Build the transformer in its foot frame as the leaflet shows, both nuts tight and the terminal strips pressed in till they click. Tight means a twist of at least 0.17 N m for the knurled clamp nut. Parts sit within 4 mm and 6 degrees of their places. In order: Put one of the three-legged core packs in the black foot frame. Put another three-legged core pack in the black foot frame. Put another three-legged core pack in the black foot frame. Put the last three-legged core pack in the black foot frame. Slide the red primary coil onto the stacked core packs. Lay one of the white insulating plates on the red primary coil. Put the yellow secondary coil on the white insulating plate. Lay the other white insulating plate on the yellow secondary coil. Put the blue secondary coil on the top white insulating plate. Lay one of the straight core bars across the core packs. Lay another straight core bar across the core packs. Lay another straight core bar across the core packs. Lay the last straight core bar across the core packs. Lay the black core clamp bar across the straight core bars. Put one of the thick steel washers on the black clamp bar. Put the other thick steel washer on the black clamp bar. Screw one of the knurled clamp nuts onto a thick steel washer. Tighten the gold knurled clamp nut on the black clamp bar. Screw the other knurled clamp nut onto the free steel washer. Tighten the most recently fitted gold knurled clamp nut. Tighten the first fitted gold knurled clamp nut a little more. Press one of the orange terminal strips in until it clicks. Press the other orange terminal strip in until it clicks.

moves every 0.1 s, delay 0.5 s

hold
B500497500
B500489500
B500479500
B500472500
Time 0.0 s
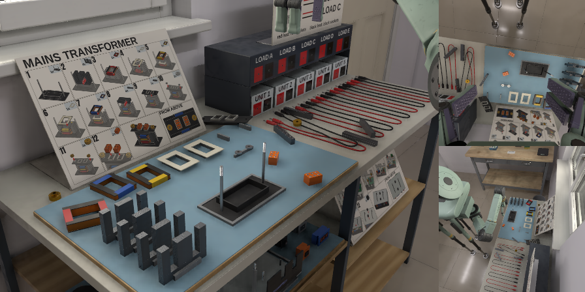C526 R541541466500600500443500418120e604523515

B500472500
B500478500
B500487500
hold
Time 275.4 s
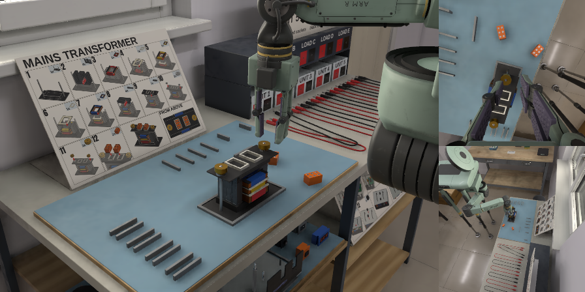C526 R528588453500600501590501457034e616529432

R520531522500473500500e509530495
R515527515500481500500
R511525510500489499500
R506522507
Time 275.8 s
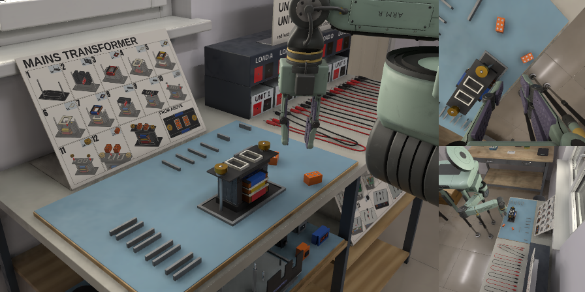C526 R541591450499600501600501500035e627538424

R503516504501499500500
R501508501
hold
R500500500
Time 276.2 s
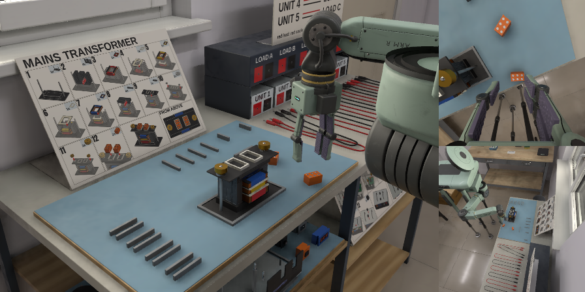C526 R549604458499600500592501538049e632550421

hold
hold
R501504498
R503509497
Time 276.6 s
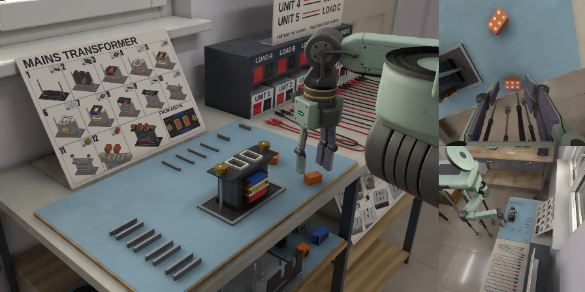C526 R551611460500600500591500542049e632553421

R502512498499501500500
R500512499
R499507500500500500500
R500503500501500500460
R500500500501500500460
R500500500500500500460
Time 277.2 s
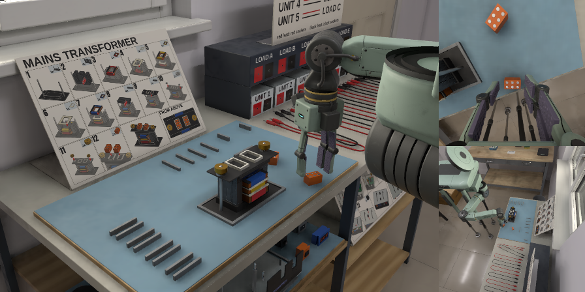C526 R552613460500600500591500542049e633554420

R500500500500500500460
R500500500500500500463
hold
hold
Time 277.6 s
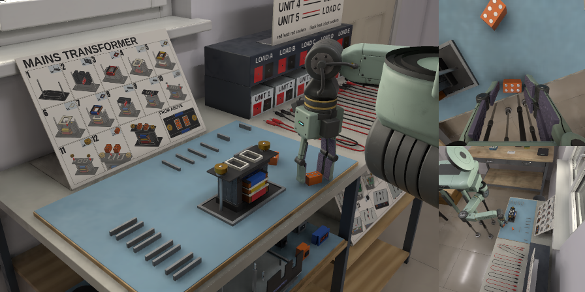C526 R552616459500600500591500541049e633556420

hold
R500498500
R500488499
R500477499500498500500
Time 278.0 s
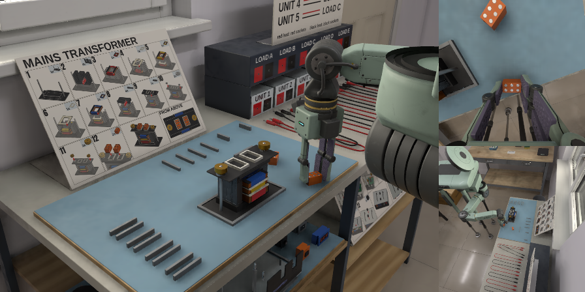C526 R552616459500600500591500541034e633556420

R497471495500491500500
R492470490499484500500
R487474484499477499500
R483480480500471500500
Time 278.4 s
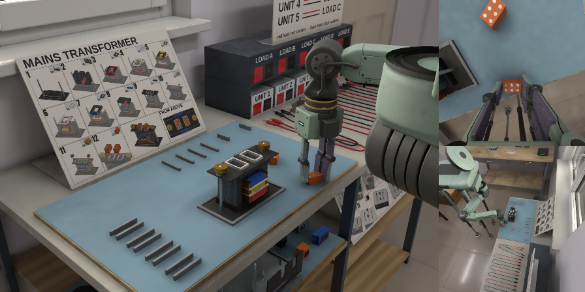C526 R552616459500600500591500541033e633555420

R480484478500467500500e489499512
R478485478500465500500
R476485476499463500500
R475484474499463500500
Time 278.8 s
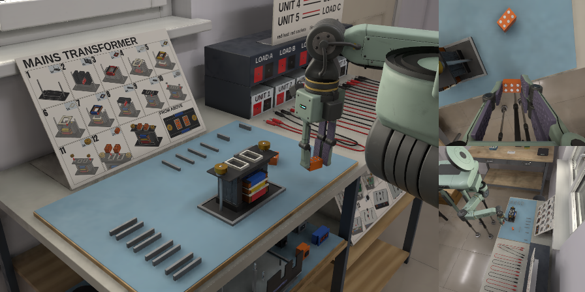C526 R550605457500600500585500553033e633550420

R474484474499463500500e480478515
R474484476500464500500e479478515
R474485479500464500500e476488518
R472487483499462500500e471497522
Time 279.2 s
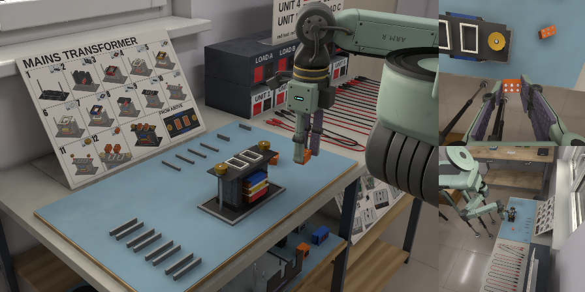C526 R542597448500600501552499586033e628548425

R467491494499463500500e466498524
R463496505499464500500e464490521
R470503513500468500500e472493515
R479508515500472501500e481505511
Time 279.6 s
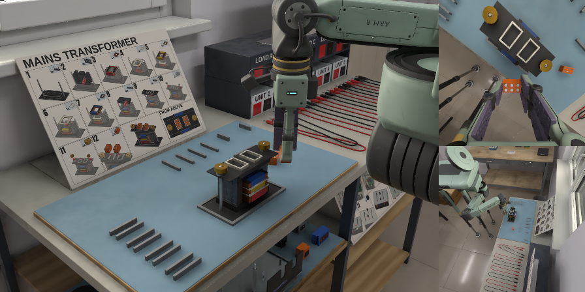C526 R531590437501600501500499600033e620541432

R486514514500483501500e489511508
R491517511501494501500e493511505
R496511506
hold
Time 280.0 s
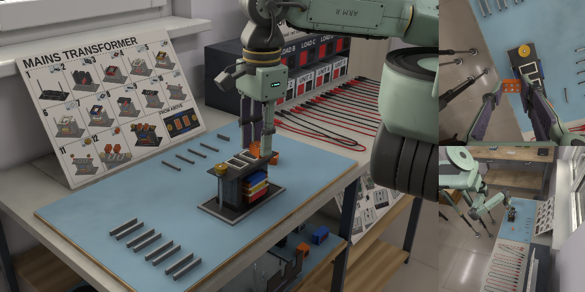C526 R517586434501600500447501585033e606538442

R500500501500500500500
R500500500
hold
R500502499
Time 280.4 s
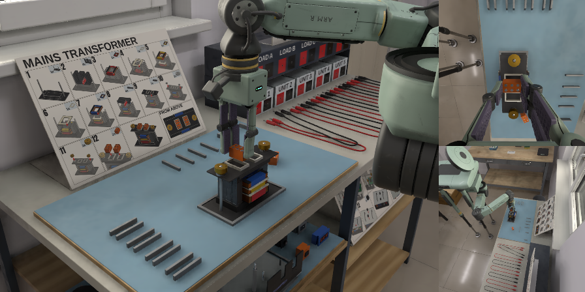C526 R510591440500600500426501568033e599541446

R499503498
R498503498
R499503498
hold
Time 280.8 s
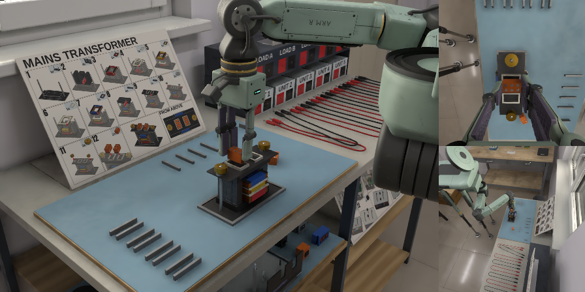C526 R510592441500600500426500567033e599542446

R500503499
R500503500
R500503500
R500503499
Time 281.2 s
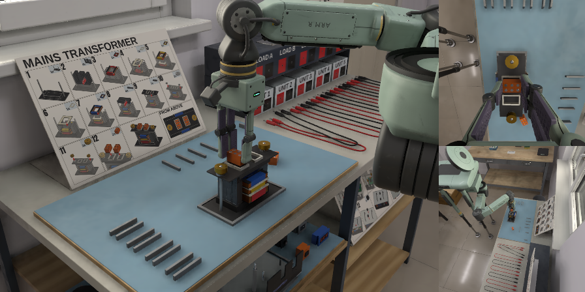C526 R509593440500600500426500567033e599542446

R500504499
hold
hold
hold
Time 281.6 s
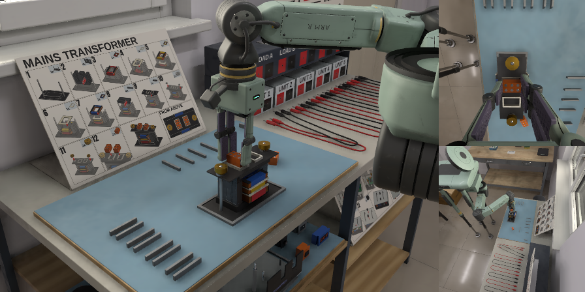C526 R509594440500600500426500568033e599543446

R500502499
R500501499
hold
hold
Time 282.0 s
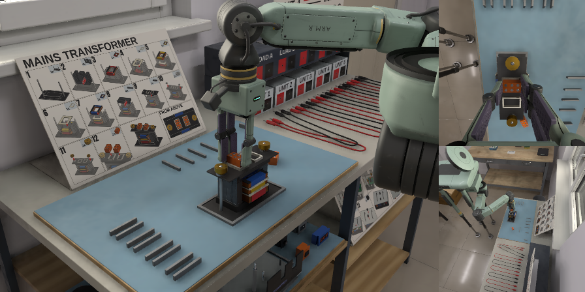C526 R509595439500600500426500568033e599543446

R500500499
hold
R500500500500500500500
R500500499
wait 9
R500499499
hold
R500500500
R500500499
hold
hold
hold
hold
R500500499500500500514
R500500499499500500508
hold
R500500500
R500499500
R501492502
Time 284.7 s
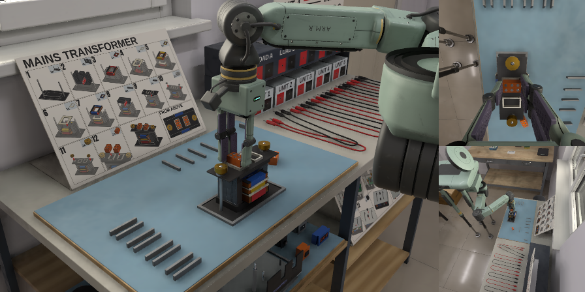C526 R509595439500600501426499568033e599543446

R503484505
R507484512500501499500
R510489520500504499507
R515494529500513500500
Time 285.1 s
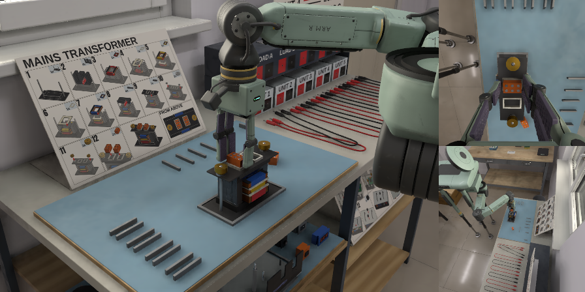C526 R509595439500600500426500568041e599543446

R520496535501523500500
R523498540501526500500
R523500542500524500500
R523501544500525500500
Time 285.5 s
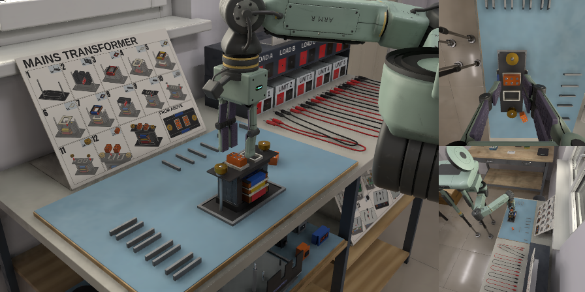C526 R511590442500600500427500568041e600541445

R524501545500526500500
R523504544501526499500
R521509541501526499500
R515522530501527500500
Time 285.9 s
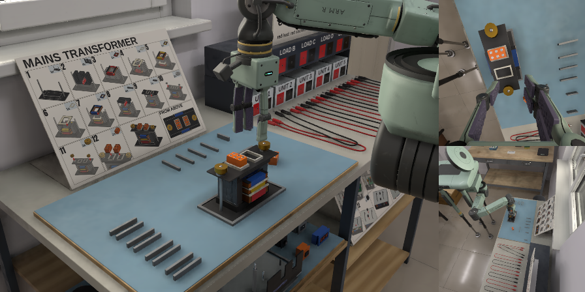C526 R519587456500600500448500586048e607540441

R507536516501525500500
R501540505501519500500
R499536500501514500500
R500531498501508500500
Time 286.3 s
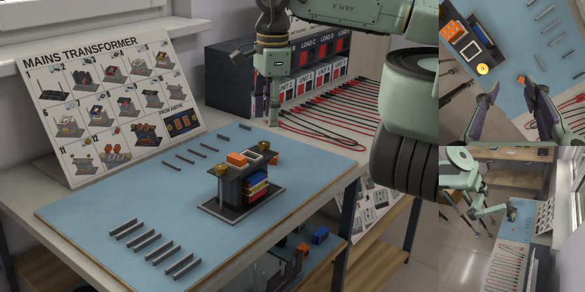C526 R528588473500600499479501598048e610540439

R499525499
R499515500
hold
hold
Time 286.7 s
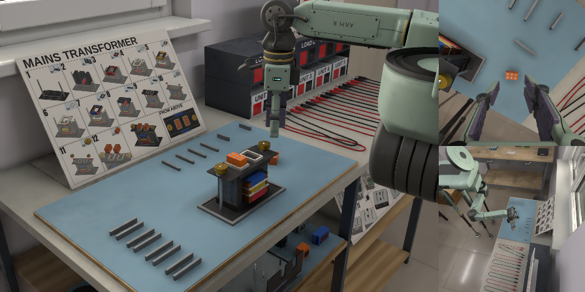C526 R533601484500600499519501598048e611545439

hold
R501504500
R502509500500501500500
R502511500
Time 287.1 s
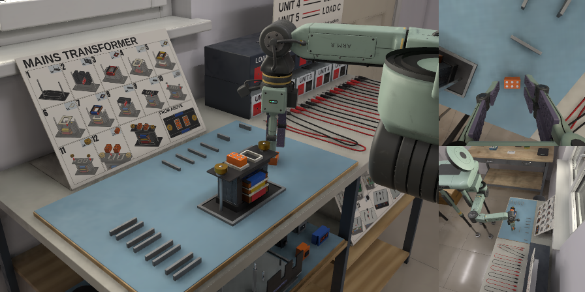C526 R533612483500600500526500597048e612549440

R501510499
R500506499
R500502500500500500460
R500500500500500500460
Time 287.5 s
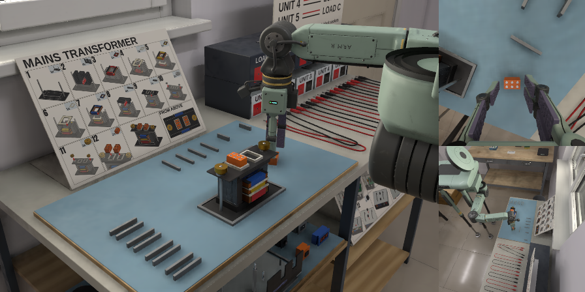C526 R533612483500600500526500597048e612550440

R500500500500500500460
R500500500500500500460
hold
hold
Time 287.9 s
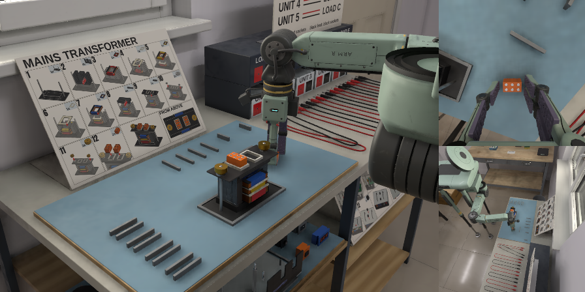C526 R533616483500600500527500596048e612551439

hold
hold
R500498500
R499489500
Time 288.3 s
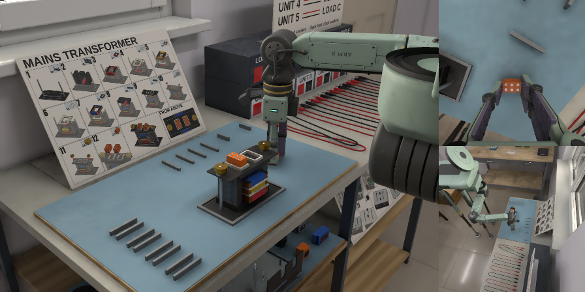C526 R533616483500600500527500596034e612551439

R499478500500499500500
R500471500500496500500
R501467501500491500500
R500460498499483500500e498485499
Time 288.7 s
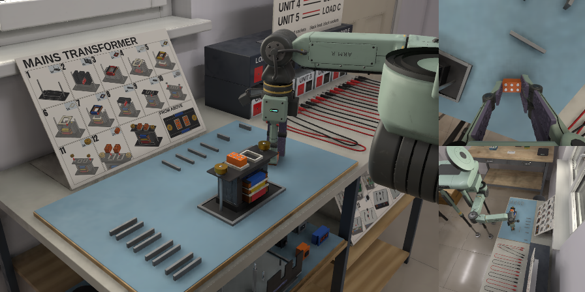C526 R533616483500600500527500596033e612552439

R498455493499476500500e497484499
R492461479500472500500e499486498
R486470465500471499500
R481479456500471499500
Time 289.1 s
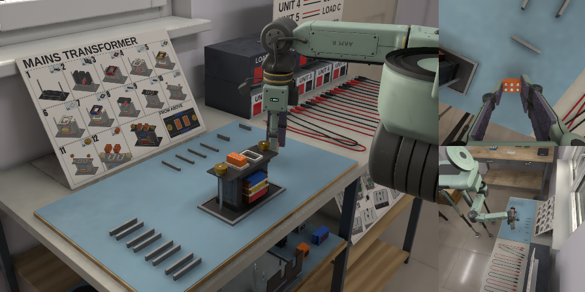C526 R533609483500600500524500597033e612547439

R479486455499472500500
R478491455499470500500
R479495457499470500500
R482504463499473500500
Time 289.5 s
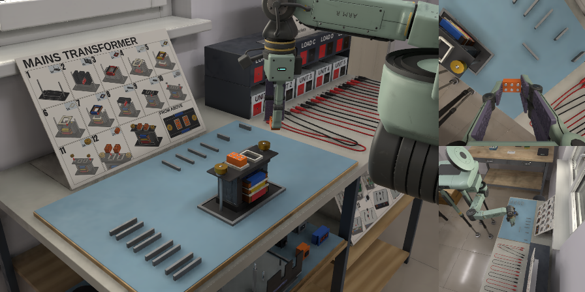C526 R532591479500600500493500600033e612541438

R486513471499478500500
R492520483499488500500
R497521493
R499514499
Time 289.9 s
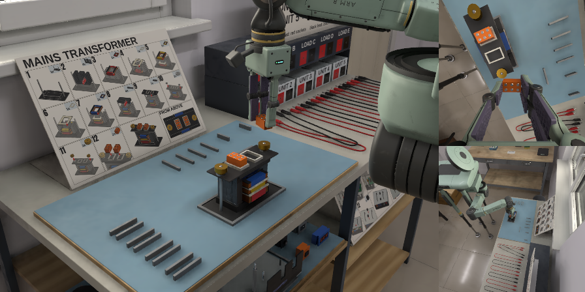C526 R523584460500600501451499587033e610538439

R500505500
hold
hold
hold
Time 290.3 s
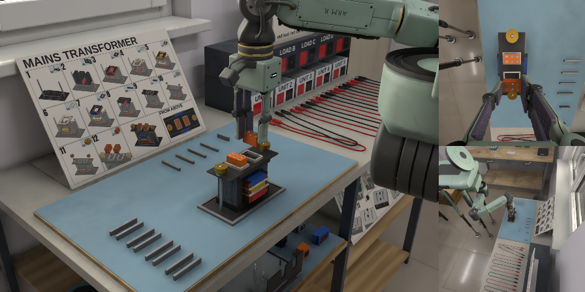C526 R517588448501600500426500568033e606541442

hold
R500500501
hold
R500501500
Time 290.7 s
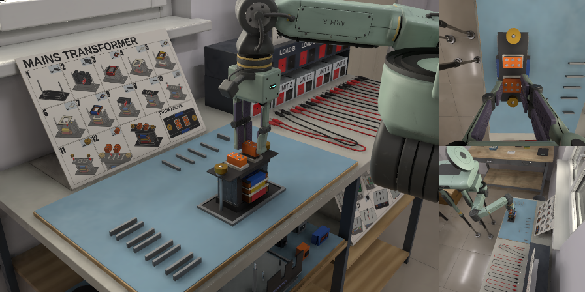C526 R517592448500600500426500568033e606543442

hold
R500500500
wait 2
R500501501
R499502501
R499503501
hold
R500502500
R500502500
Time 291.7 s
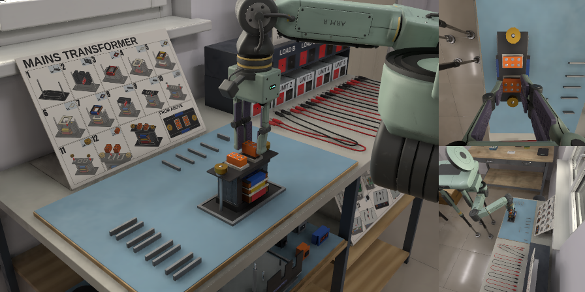C526 R517592448500600500426500568033e606543442

R500503500
R500504500
R500507500
R500508500
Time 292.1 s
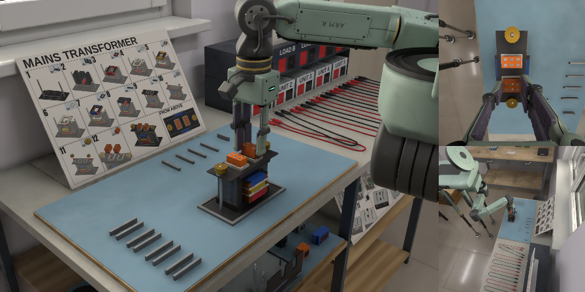C526 R517593448500600500426500568033e606544442

R500499501
hold
R500497500
hold
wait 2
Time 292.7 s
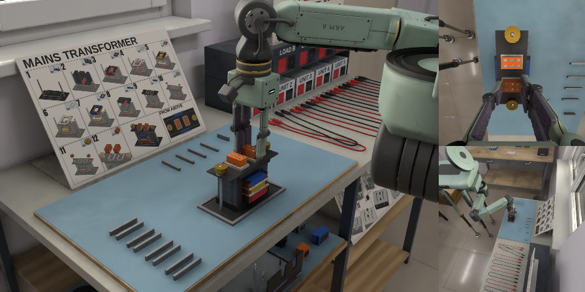C526 R517595448500600500426500568033e606544442

R501499500
R501498500
hold
hold
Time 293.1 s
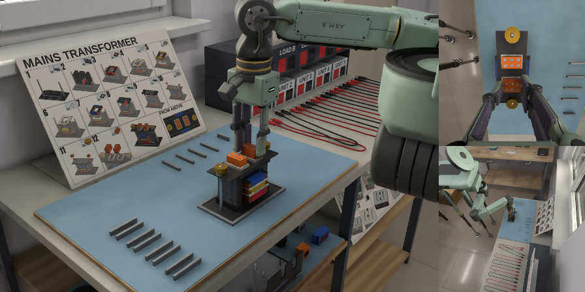C526 R517594448500600500426500568033e606544442

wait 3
R499502500
R499503499
R499505499
R500505500
hold
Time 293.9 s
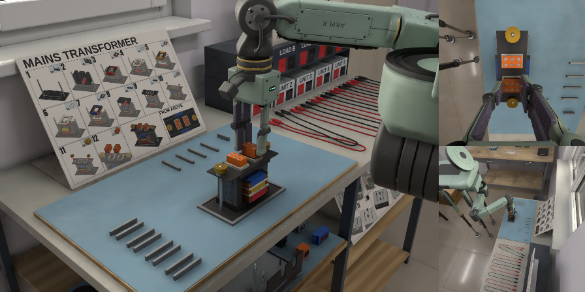C526 R517593448500600500427500568033e606543442

hold
hold
hold
R500500500
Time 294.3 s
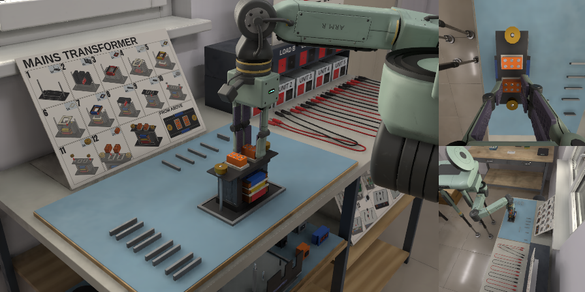C526 R517595448500600500427500568033e606544442

hold
hold
hold
R500499500
R500498499
R500500500
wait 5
R500500500500500500515
R500500499500500500508
hold
hold
hold
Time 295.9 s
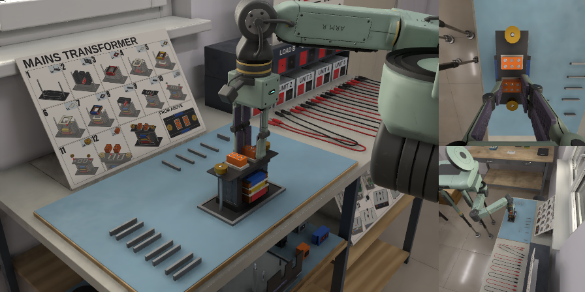C526 R517595448500600500427500568033e606544442

R501492500
R501481499
R504472496
R508469492500500500529e506480492
